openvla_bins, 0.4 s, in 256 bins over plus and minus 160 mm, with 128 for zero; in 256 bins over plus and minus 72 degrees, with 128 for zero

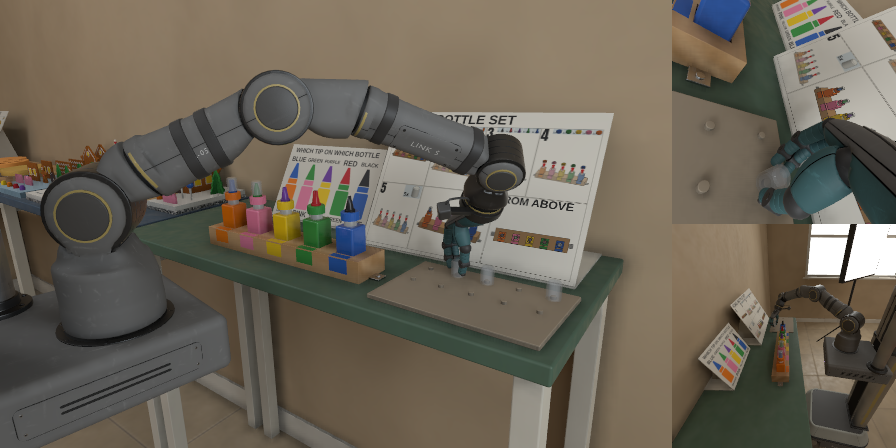R 207 69 822, 4 96 27, -14 -26 95, 22, tips 13 22 104, 20 57 106, 5 55 105. Base. Camera 329, -4 -96 -28

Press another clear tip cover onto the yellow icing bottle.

128 128 128 128 128 128 41 128 130 128 128 127 128 128 126 128 128 128 128
